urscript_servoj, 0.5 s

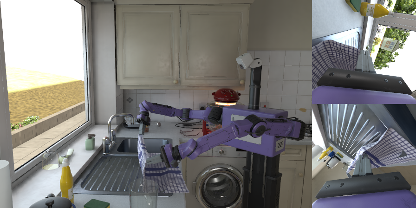R joints 130 104 65 85 -37 -98 -83, 448 -578 170, 49 42 -77, -85 1 -53, 2. L joints 106 -15 21 36 -121 29 -10, 758 -130 184, 57 -75 -34, 21 -27 94, 2. Torso joints 778. Camera 1502 753 634, -66 -74 -15, -75 66 0
servoj([2.2774, 1.8111, 1.1391, 1.4783, -0.6419, -1.7172, -1.4460]) # right
rq_move(250) # right
servoj([1.8435, -0.2620, 0.3689, 0.6284, -2.1117, 0.5100, -0.1795]) # left
rq_move(250) # left
set_torso([0.778])

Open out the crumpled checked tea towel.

servoj([2.2891, 1.9500, 1.1093, 1.5595, -0.6135, -1.7922, -1.7610]) # right
rq_move(255) # right
servoj([1.8314, 0.0389, 0.8016, 1.0537, -1.9749, 0.2797, -0.7257]) # left
rq_move(255) # left
